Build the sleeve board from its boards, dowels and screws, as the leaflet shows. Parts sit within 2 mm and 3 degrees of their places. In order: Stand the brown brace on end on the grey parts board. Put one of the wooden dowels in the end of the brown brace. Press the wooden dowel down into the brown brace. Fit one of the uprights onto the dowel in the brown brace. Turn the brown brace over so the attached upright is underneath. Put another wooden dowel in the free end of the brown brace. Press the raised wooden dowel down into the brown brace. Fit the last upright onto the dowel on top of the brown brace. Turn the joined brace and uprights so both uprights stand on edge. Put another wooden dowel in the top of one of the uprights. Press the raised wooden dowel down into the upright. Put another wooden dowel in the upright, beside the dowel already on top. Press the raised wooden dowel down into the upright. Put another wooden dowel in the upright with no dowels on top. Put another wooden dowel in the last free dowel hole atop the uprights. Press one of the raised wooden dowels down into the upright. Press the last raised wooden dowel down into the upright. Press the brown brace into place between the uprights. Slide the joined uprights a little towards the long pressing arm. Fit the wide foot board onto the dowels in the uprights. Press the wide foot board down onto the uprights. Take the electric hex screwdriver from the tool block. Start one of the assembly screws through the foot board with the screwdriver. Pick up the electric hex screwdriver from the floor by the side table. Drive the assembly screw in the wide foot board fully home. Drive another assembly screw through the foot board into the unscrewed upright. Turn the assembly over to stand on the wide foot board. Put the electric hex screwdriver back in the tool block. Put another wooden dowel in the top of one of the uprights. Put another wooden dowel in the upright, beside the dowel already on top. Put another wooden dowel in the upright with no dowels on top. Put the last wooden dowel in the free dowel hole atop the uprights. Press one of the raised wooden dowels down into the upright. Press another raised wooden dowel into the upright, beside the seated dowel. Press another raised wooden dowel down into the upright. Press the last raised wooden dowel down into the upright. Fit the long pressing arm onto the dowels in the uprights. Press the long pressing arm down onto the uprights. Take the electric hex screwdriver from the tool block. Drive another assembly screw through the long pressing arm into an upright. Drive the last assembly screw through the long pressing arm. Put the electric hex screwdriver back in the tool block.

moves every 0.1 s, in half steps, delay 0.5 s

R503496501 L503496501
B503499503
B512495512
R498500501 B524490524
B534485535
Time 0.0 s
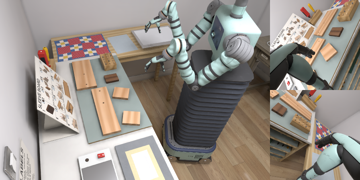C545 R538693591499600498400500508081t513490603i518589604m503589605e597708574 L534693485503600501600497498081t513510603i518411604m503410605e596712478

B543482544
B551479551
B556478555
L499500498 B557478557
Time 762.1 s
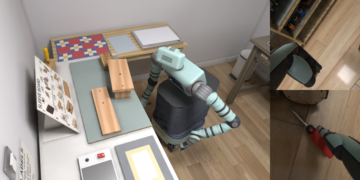C545 R537946619516568572483574434025t547587563i522620582m504629585e554829609 L613884470531595508592468521000t518463568i515461604m505463562e684793472

R502494508m501499498
R501494506m501499499
R501496506m500500499
R502496508
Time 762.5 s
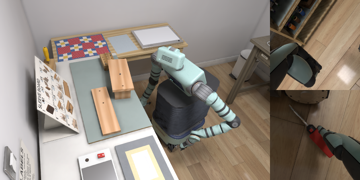C545 R538945620516568572483574435025t547587563i522620582m503629585e556829612 L613884470531595508592468521000t518463568i515461604m505463562e684793472

R502494508m500500501
R502494508
R502494508m500499502
R502496508m500499503
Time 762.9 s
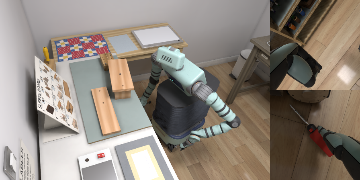C545 R538944621516567572483574435025t547587563i522620582m504629582e557828613 L613884470531595508592468521000t518463568i515461604m505463562e684793472

R502496508
R502496508m500499503
R501498509
R501498509m500498503
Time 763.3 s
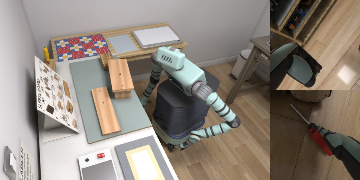C545 R539943623516567572483574435025t547587563i522620581m504629582e558828615 L613884470531595508592468521000t518463568i515461604m505463562e684793472

R501496509m500498503
R502496511m500498503
R502496511m500498503
R502498508
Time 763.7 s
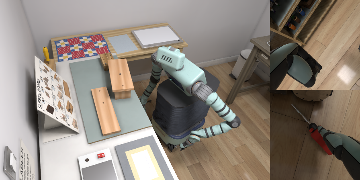C545 R539943625516568572483574434025t547587563i522620581m504630584e559828616 L613884470531595508592468521000t518463568i515461604m505463562e684793472

R502498508m499499502
R501498506
R500498504
hold
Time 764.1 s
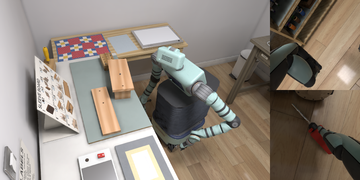C545 R539942627516568572483574434024t547587563i522620581m504628587e560827618 L613884470531595508592468521000t518463568i515461604m505463562e684793472

hold
Rm500501499
Rm500501498
Rm500502497
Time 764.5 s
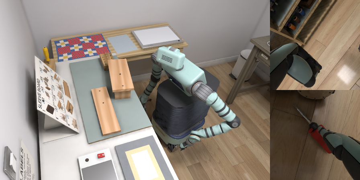C545 R539942628516568572483574434024t547587563i522620581m503627588e560827619 L613884470531595508592468521000t518463568i515461604m505463562e684793472

hold
hold
hold
R499500498
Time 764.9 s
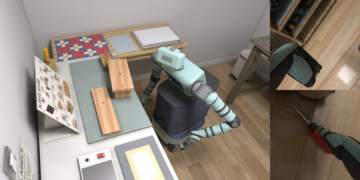C545 R539942628516567572483574435024t547587563i522620581m503628588e560827618 L613884470531595508592468521000t518463568i515461604m505463562e684793472

R500500496
R500500493
R498500492
R498502492
R498504492
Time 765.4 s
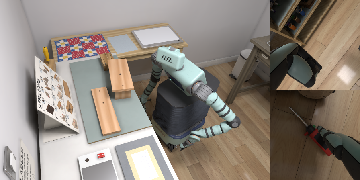C545 R539942628516567572483574435024t547587563i522620581m503627589e559827618 L613884470531595508592468521000t518463568i515461604m505463562e684793472

R499506494
R500508496
R499508498
R500506500
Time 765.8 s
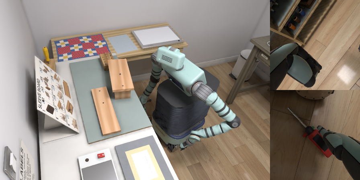C545 R539943626516567572483574435024t547587563i522620581m503627589e558828616 L613884470531595508592468521000t518463568i515461604m505463562e684793472

R498504501
hold
R500498500
R502498503
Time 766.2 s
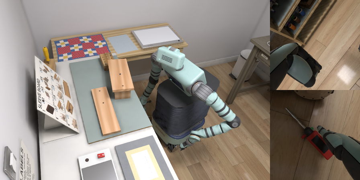C545 R539945625516567572483574435024t547587563i522620581m503627589e554828613 L613884470531595508592468521000t518463568i515461604m505463562e684793472

hold
R500498504
R501496506
R501496506
